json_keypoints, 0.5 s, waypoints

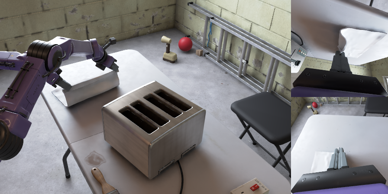R 770 -325 116, 62 -23 -75, -39 -92 -4, 4. L 566 -181 115, 47 -41 -78, 65 76 -1, 4. Camera -454 -812 892, 78 21 -59, 26 -96 0
{"right": {"points": [695.5, -296.6, 206.0, 774.9, -313.6, 116.8, 765.6, -335.5, 115.9]}, "left": {"points": [509.4, -132.3, 209.3, 573.6, -172.0, 115.2, 558.0, -190.3, 115.4]}}

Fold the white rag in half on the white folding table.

{"right": {"points": [664.6, -366.3, 152.4, 724.4, -391.2, 50.9, 713.6, -408.1, 50.7]}, "left": {"points": [453.8, -199.1, 140.1, 518.5, -248.2, 51.1, 504.6, -262.5, 51.2]}}
